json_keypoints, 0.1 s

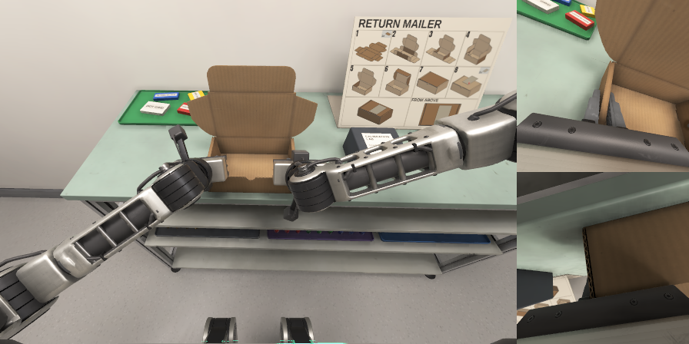R 467 -90 38, 80 -2 -60, 2 100 0, 9. L 472 120 41, 80 -4 -60, 3 -99 10, 12. Base. Head 0 52. Camera 115 0 444, 62 0 -78, 0 -100 0
{"right": {"points": [371.7, -87.6, 110.2, 467.1, -104.0, 37.9, 467.6, -75.2, 37.8]}, "left": {"points": [376.0, 124.2, 112.1, 472.7, 103.7, 42.3, 471.9, 135.9, 39.2]}, "base": [0.0, 0.0, 0.000], "head": [-0.002, 0.901]}

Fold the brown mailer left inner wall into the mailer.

{"right": {"points": [371.0, -87.6, 108.7, 466.7, -98.4, 36.4, 466.7, -78.3, 36.2]}, "left": {"points": [378.7, 123.3, 110.1, 474.5, 110.1, 38.4, 474.2, 130.4, 37.0]}, "base": [0.1, -0.2, -0.001], "head": [0.000, 0.900]}
